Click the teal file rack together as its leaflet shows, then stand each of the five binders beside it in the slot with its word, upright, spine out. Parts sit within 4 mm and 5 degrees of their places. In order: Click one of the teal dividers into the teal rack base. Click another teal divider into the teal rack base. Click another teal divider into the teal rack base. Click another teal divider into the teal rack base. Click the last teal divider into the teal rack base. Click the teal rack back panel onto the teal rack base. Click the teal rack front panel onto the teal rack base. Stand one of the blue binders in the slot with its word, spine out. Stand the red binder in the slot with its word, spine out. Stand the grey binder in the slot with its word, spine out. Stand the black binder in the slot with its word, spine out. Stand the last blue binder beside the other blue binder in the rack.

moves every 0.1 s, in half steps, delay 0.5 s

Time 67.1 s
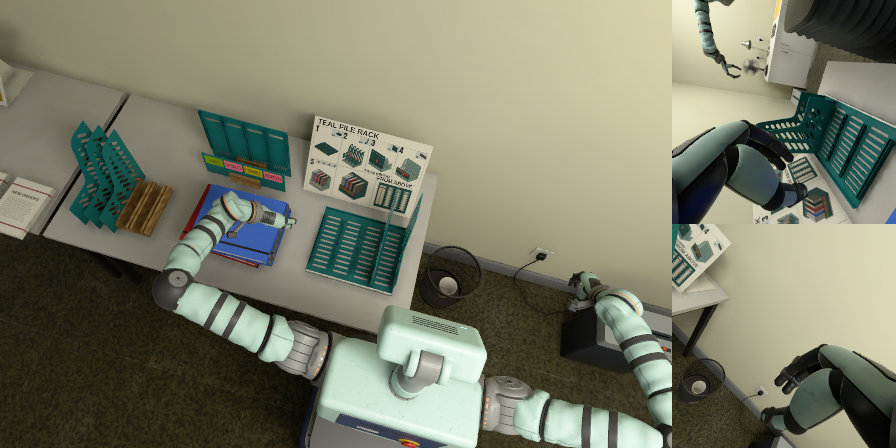C564 R670785342500600500526500597027t512520605i518559605m503559605e663723248 L472806401525585546406510532027t513480604i518441606m503441606e419744327

B497559498
B497562498
B497565499
B497568499
B497570498
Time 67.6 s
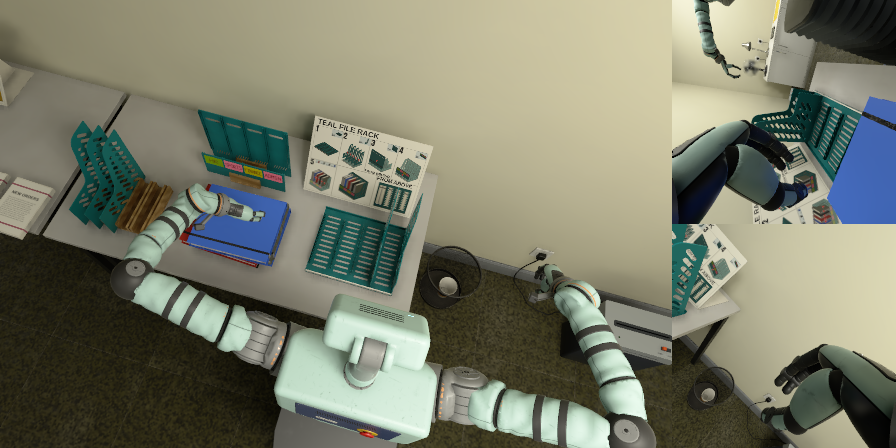C564 R645785348500600500526500597027t512520605i518559605m503559605e638723253 L447806407525585546406510533027t513480604i518441606m503441606e394743333

B497571498
B497570498
B497570498
B497570498
B497568499
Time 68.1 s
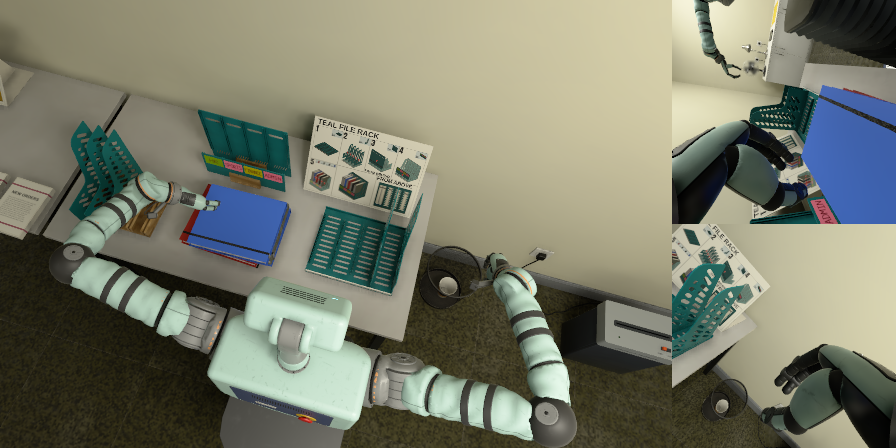C564 R609785355500600500527500596027t512520605i518559605m503559605e602724261 L412807416526585546406510533027t513480604i518441606m503441606e358744342

B497565499
B497562498
B497559498
B497555499
B498550499
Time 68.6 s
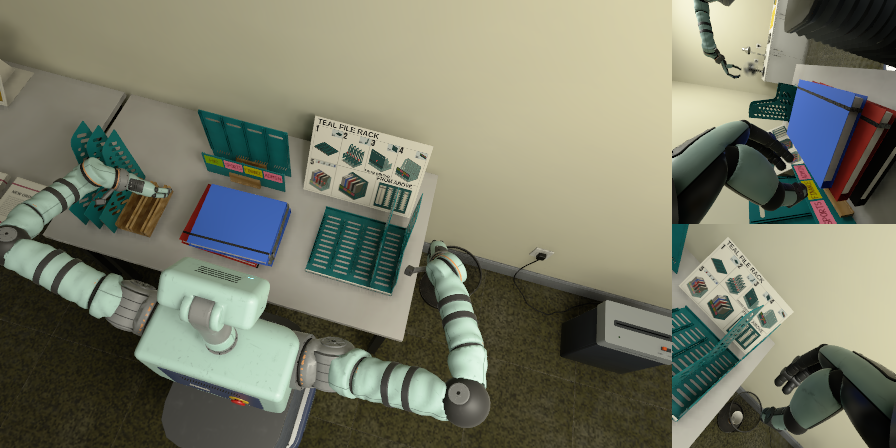C564 R571785363501600500527500596027t512520605i518559605m503559605e564723269 L374807425526585545407510534027t513480604i518441606m503441606e321744352

B498545499
B498539499
B498533499
B499527499
B499520499
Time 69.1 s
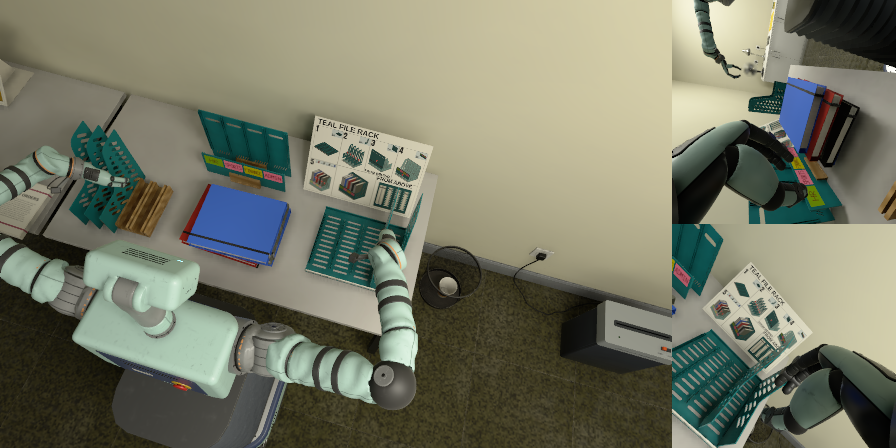C564 R543785369501600500528500596027t512520605i518559605m503559605e538723274 L346807432526585545407511535027t513480604i518441606m503441606e295743358

B499513500
B500507500
hold
hold
hold
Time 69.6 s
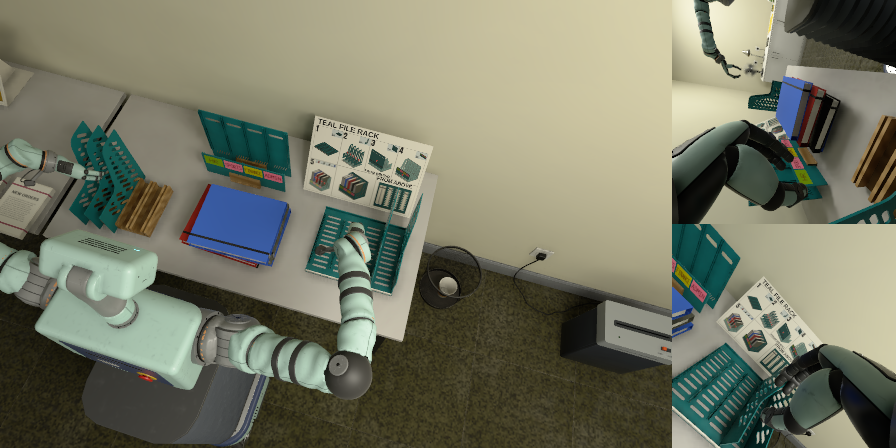C564 R524784373501600500528500596027t512520605i518559605m503559605e518723279 L328807437527585545407511535027t513480604i518441606m503441606e275743364

hold
hold
hold
hold
hold
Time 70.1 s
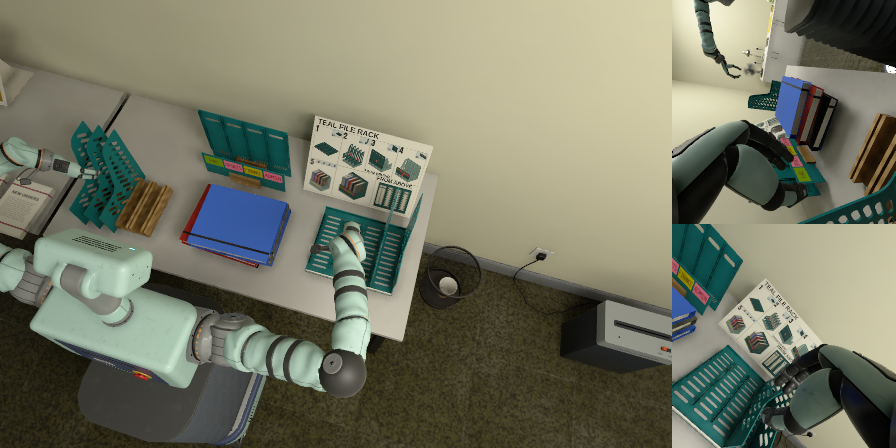C564 R523785374501600500528500596027t512520605i518559605m503559605e514724280 L327807438526585545407510535027t513480604i518441606m503441606e272744365

L499500498
L497514503t500502500i500498500m500498500
L493534511500498500500
L493560525
L498578536
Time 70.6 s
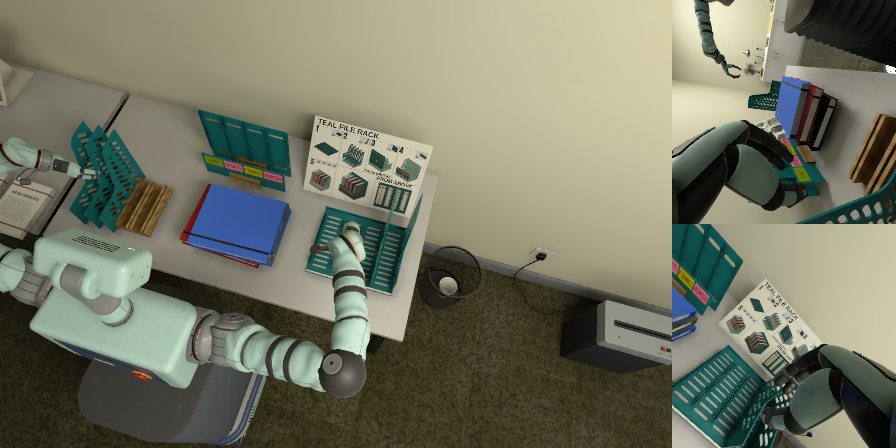C564 R522785374501600500528500596027t512520605i518559605m503559605e514724280 L326807438526585545407510535027t513480604i518441606m503441606e272744365

L505584544
L512580547t500499500i500502500m500501500
L513568538i500501500m500502500
L512554526
L507534517502498501500
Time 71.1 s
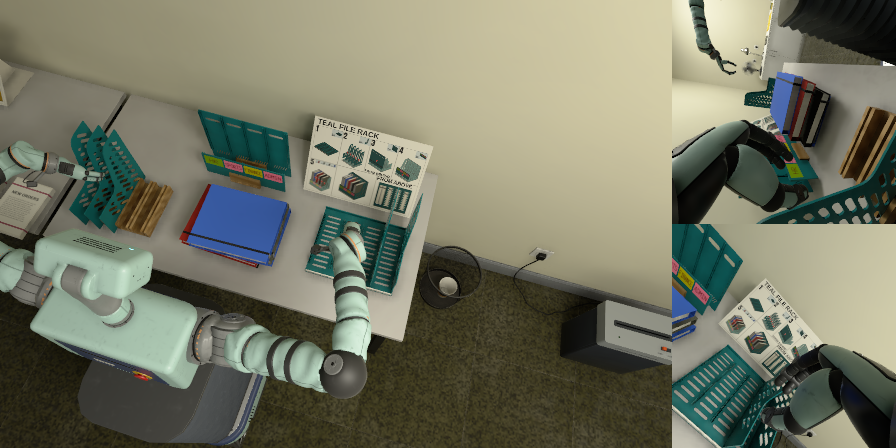C564 R522785374501600500528500596027t512520605i518559605m503559605e514724280 L325820443526585545407511534030t513482604i518439606m503439606e272757370

L503518510
L501508504
L502500499
hold
Lt500497500i500504500m500504500
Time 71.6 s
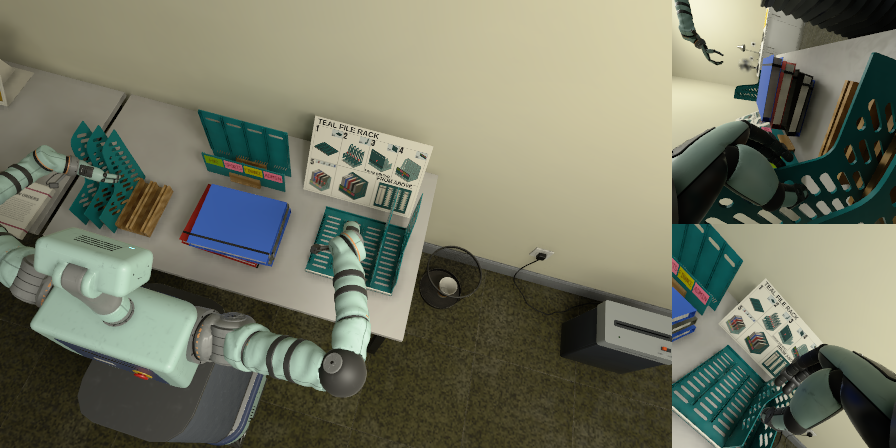C564 R522785374501600500528500596027t512520605i518559605m503559605e514723280 L328838453526585545407511534028t513481604i518440606m503441606e277774379

Lt500495500i500507500m500506500
Lm500506499
Lt500496500i500507499m500506499
Lt500496500i500507500m500506500
Lt500496500i500506500
Lt500496500i500506500m500505500
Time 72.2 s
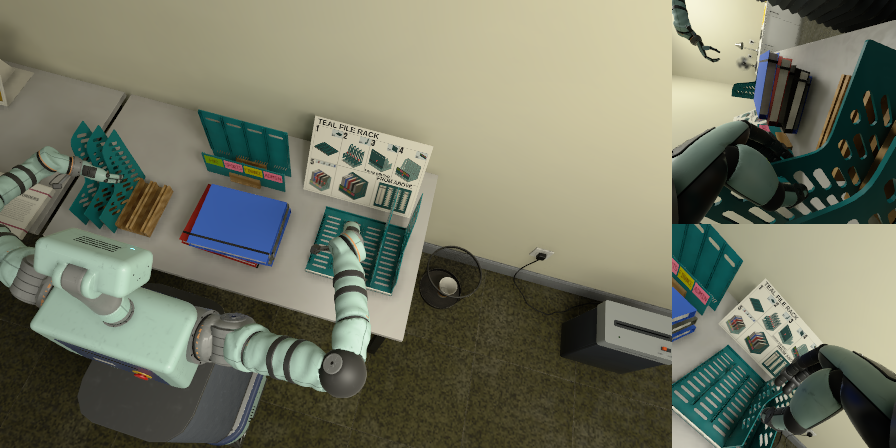C564 R522785374501600500528500596027t512520605i518559605m503559605e514723280 L328839454526585546406510534025t513480604i518442606m503443606e278775379

Lt500496500i500507500m500506500
Lt500495500i500505500m500506500
Lt499495500i500501499
Lt499495500i500500499m500500499
L498492501t500498500i500501499m500501499
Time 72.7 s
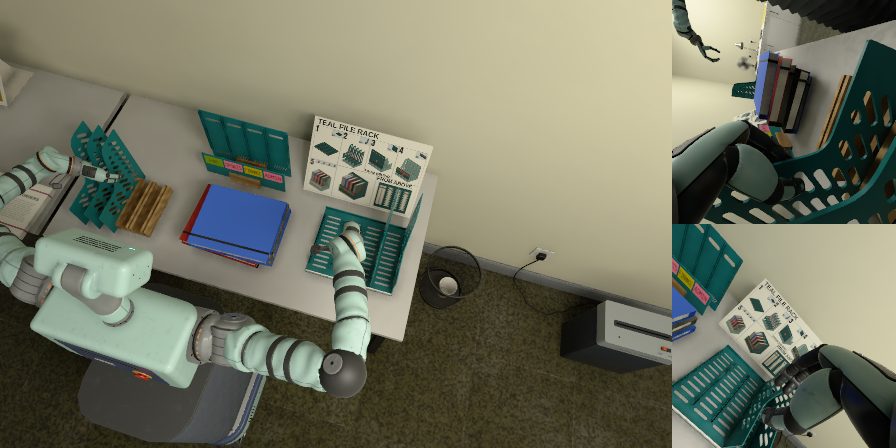C564 R522785374501600500528500596027t512520605i518559605m503559605e514723280 L328839454526585546406510534009t513473604i518452606m503451606e278775379

L498480501t501493497i499509497m500505498
L502460499t501486494i498514495m501508497
L504438499t502481492i498516493m501509496
L508412500t501481492
L512400499m500506497
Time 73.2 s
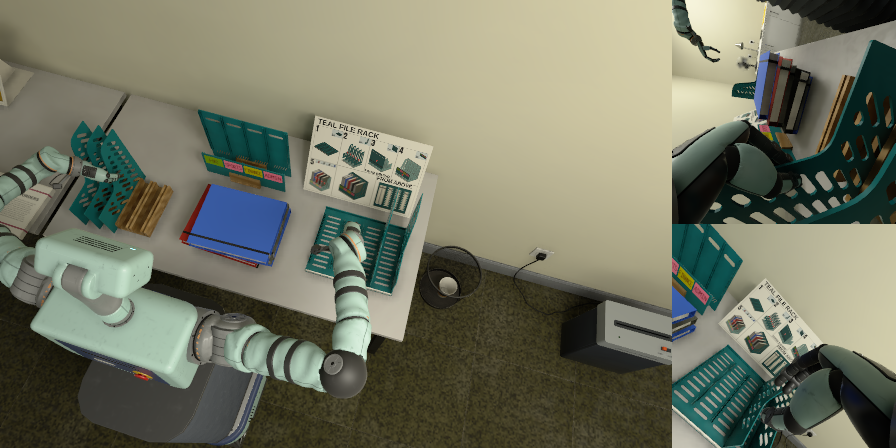C564 R523785374501600500528500596027t512520605i518559605m503559605e514723280 L329839454526585546406510534000t513468605i518456606m503455606e278774379

L516394499i499513494
L522398498
L538412495
L556430492
L576452488
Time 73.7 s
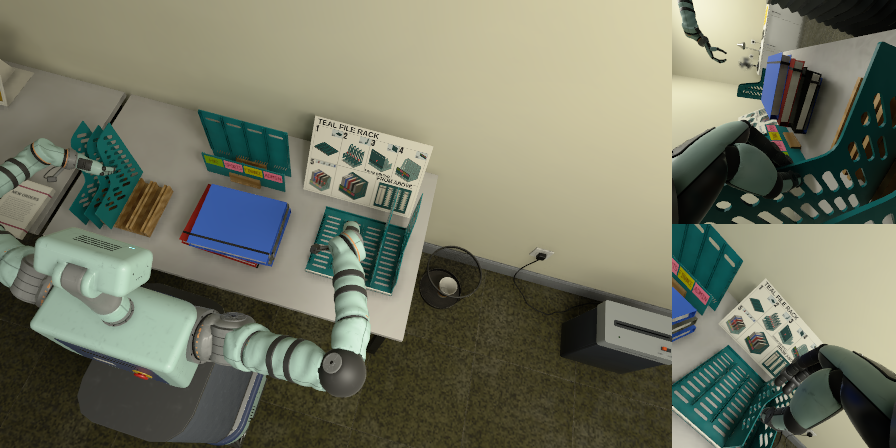C564 R522785374501600500528500596027t512520605i518559605m503559605e514723280 L330823454526585546406510534000t514469605i518459605m504458605e276764378

L592468485500502500500
L602476484
L608478485
L606484485
L604486486501502498500
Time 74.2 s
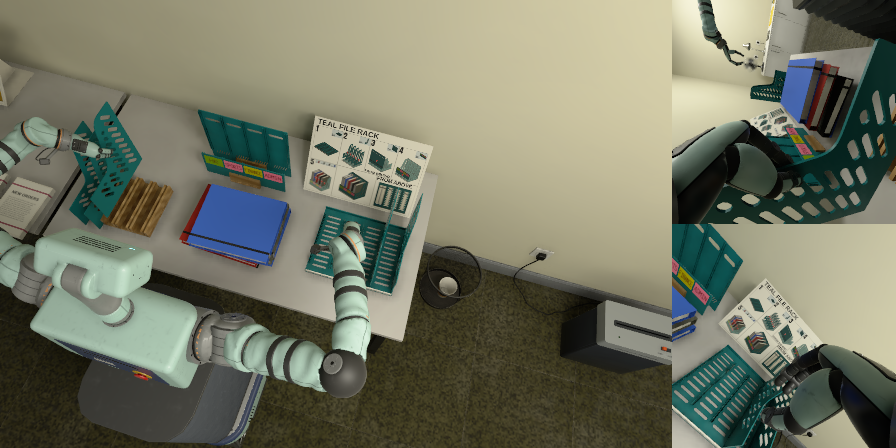C564 R522785374501600500528500596027t512520605i518559605m503559605e514723280 L341801453525585546406510534000t514468604i517458605m503458606e277756379

L602484486
L599482488500502500500
L595482489500502500500
L586486489t500481492
L564490490
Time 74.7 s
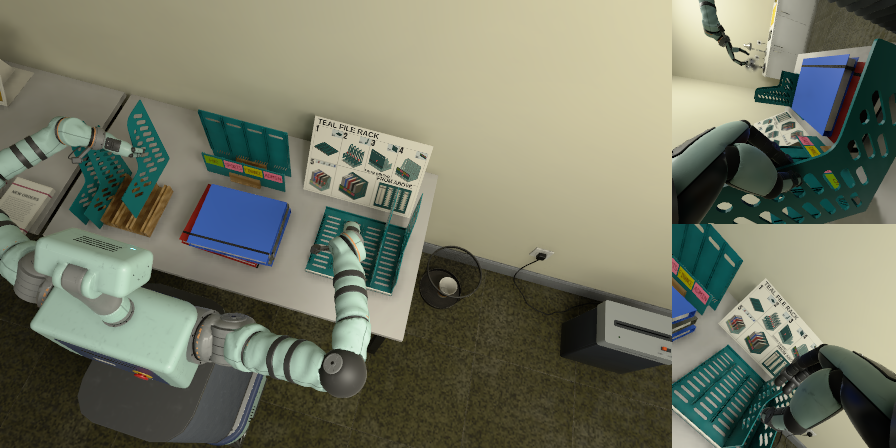C564 R523785374501600500528500596027t512520605i518559605m503559605e514723280 L370796450525585545407509535000t514468604i517458605m503458606e286759391

L539492492
L517494495
hold
hold
hold
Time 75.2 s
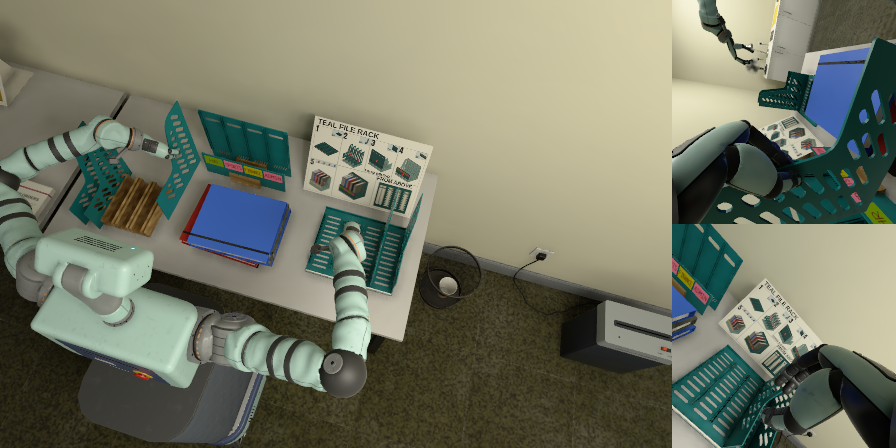C564 R523785374501600500528500596027t512520605i518559605m503559605e514723280 L396792447526586545407509536000t513468604i517458605m503458606e300760403

hold
hold
B500498500
B500493500
B501486500
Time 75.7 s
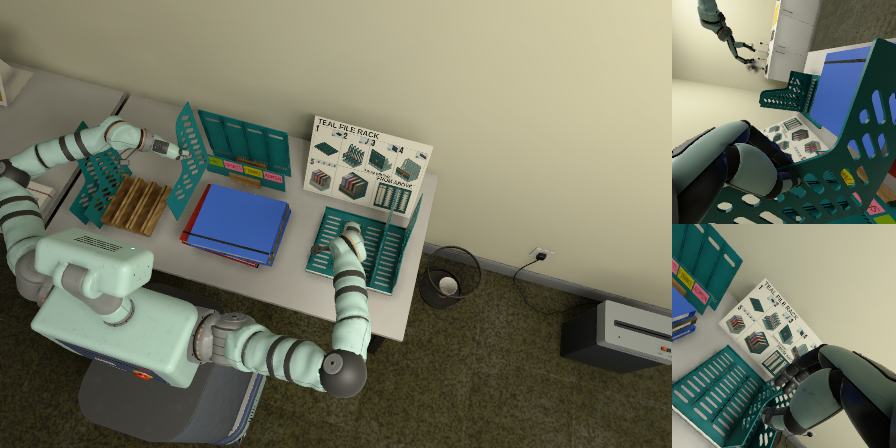C564 R523785374501600500528500596027t512520605i518559605m503559605e514723280 L399792446526585545407510536000t513468604i517458605m503458606e302760404

B501479501
B502472501
B502465501
B502458501
B502452501
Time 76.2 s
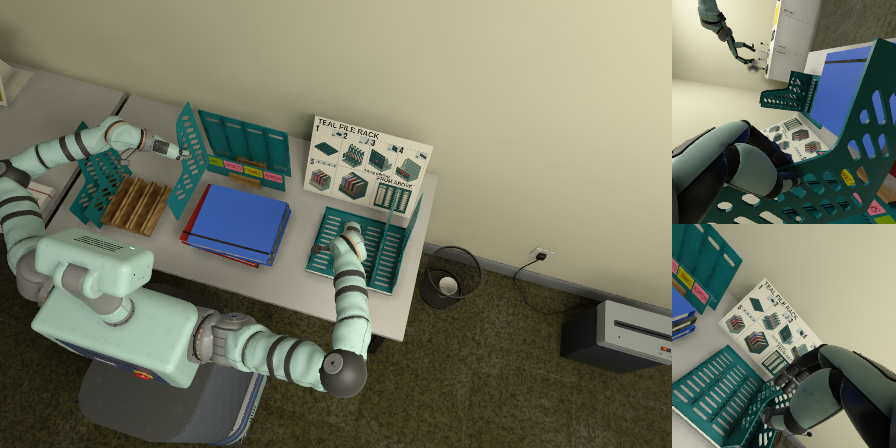C564 R524784374501600500528500596027t512520605i518559605m503559605e517723279 L400792446527585545407510536000t513468604i517458605m503458606e305760403

B503447501
B503442501
B503438502
B504435502
B504433501
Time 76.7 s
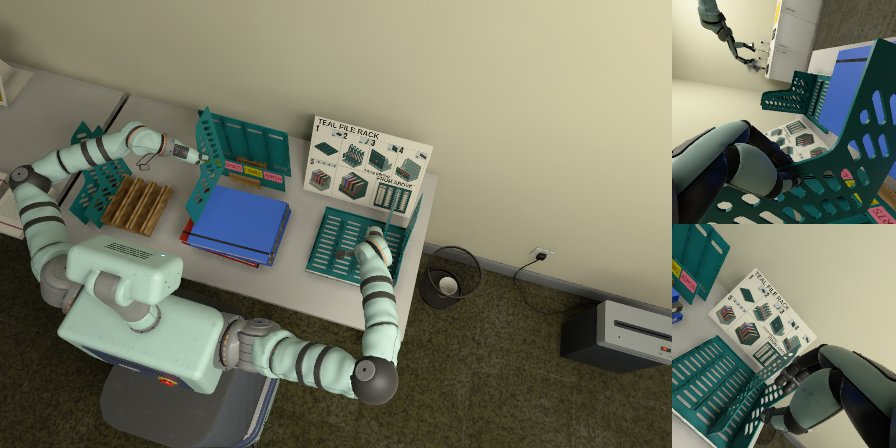C564 R542785370501600500528500596027t512520605i518559605m503559605e537723274 L419792442526585545407510535000t513468604i517458605m503458606e325760398

B504431501
B504430502
Lt499481491m501505497 B504430502
B503431501
B503432501
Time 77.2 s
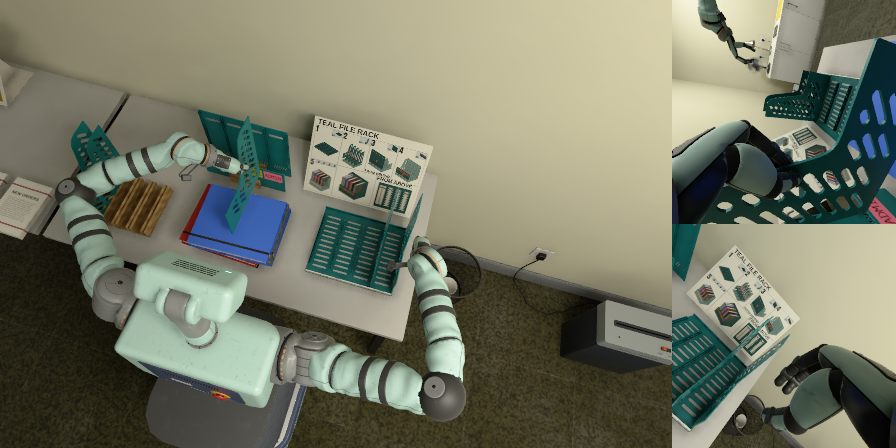C564 R571785363501600500527500596027t512520605i518559605m503559605e564723269 L447792435526585545407510535000t513468604i517458605m503458606e351760391

B504434502
B504438502
B503442501
B503446501
B503451501
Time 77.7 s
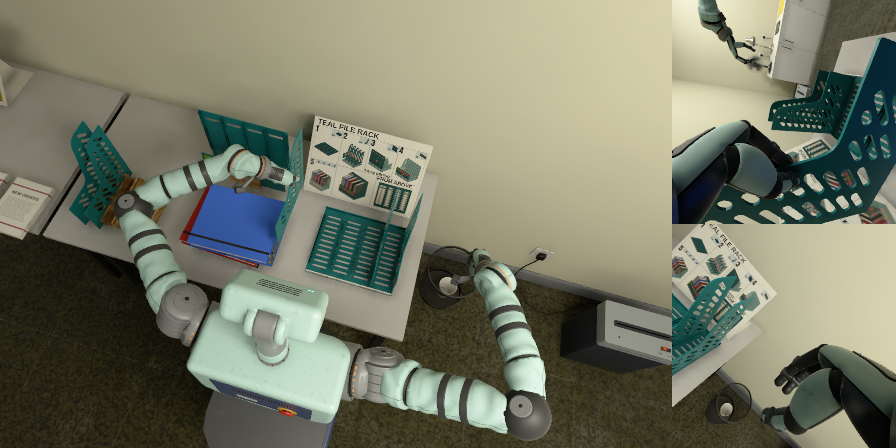C564 R613785354500600500527500596027t512520605i518559605m503559605e609723259 L489792425526585545407510534000t512468604i517458605m504457606e395760380

B502456501
B502463501
B502470501
B501476501
B501483501
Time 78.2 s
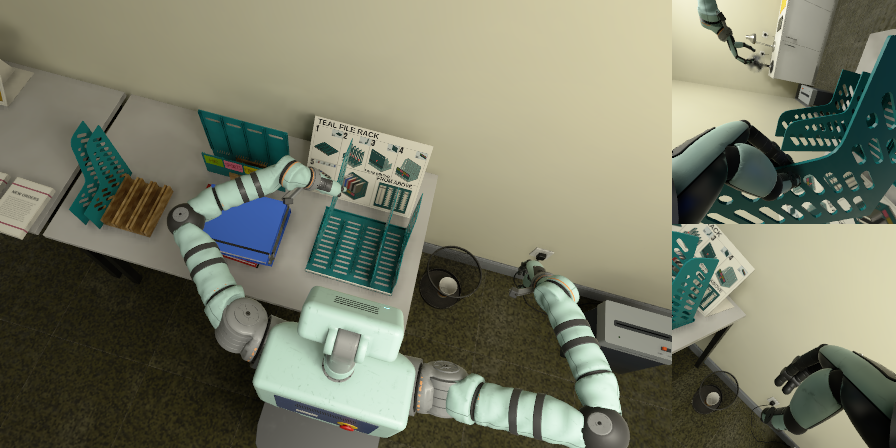C564 R645785348500600500526500597027t512520605i518559605m503559605e640723253 L520792418525585546406510534000t512468604i517458605m504457606e426760373

Lt501481492i499512494m500507496 B500491500
hold
hold
Li497510496
hold
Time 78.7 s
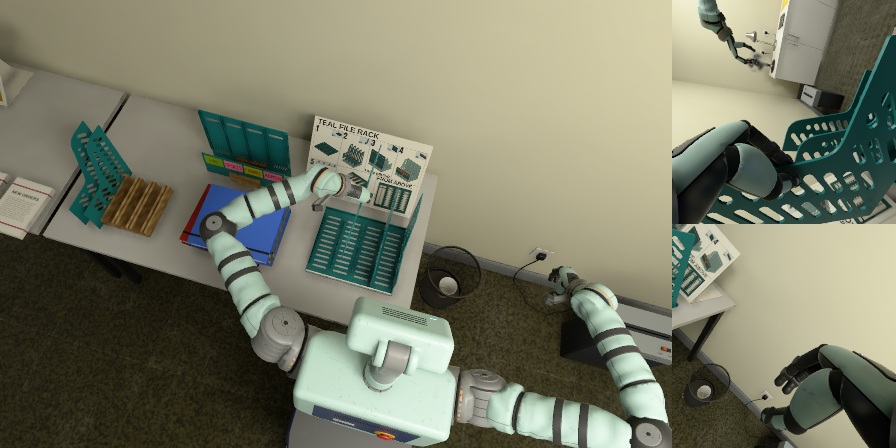C564 R662785345500600500526500597027t512520605i518559605m503559605e655723250 L537792414525585546406510534000t512468604i517458605m504457606e441760369

hold
Lt501481492i498512494
hold
L497496497
Lt502481492i498511495
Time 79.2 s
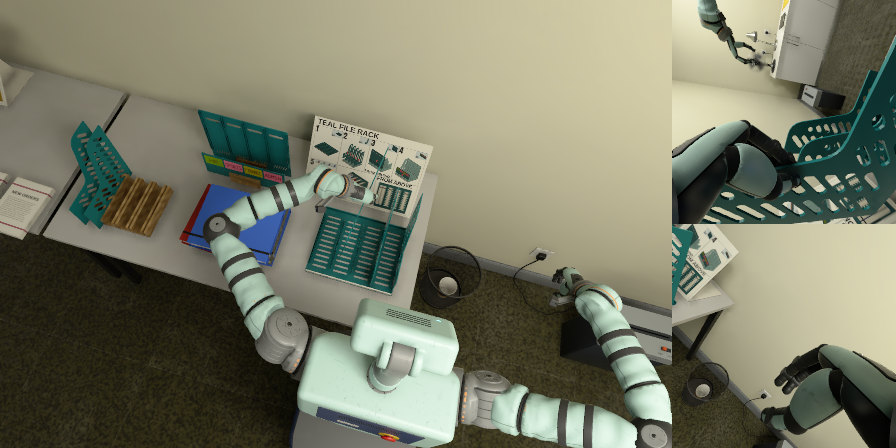C564 R662785344501600500526500597027t512520605i518559605m503559605e656723250 L537792414525585546406510534000t512468604i519458605m503456606e442760369

hold
L499504496i496509496
L502516493499498498500i494507497
L506534490499494496500
L507556488497490495500t502481492i498512495
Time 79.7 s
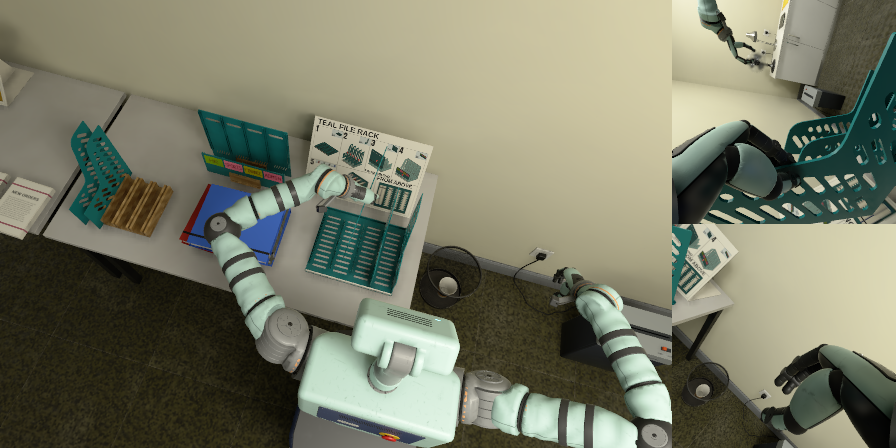C564 R663785344500600500526500597027t512520605i518559605m503559605e656723250 L538792414525585546406510534000t512468604i520459605m503457606e442760369

L505574486494490493500i499515494
L501584487493492496500
L500582492489494499500i496511495m501508496
L501576498490496501500
L502564501492498502500t503481492i500513495
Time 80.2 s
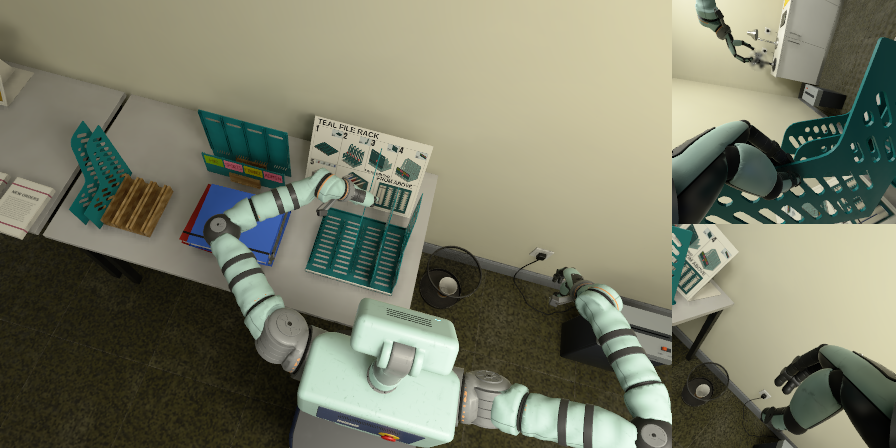C564 R663785344500600500526500597027t512520605i518559605m503559605e656723250 L538796413525585546406511532000t513467604i517457606m503457606e441762369

L500546500
L499530498498500501500
L498518499
L498508499
hold
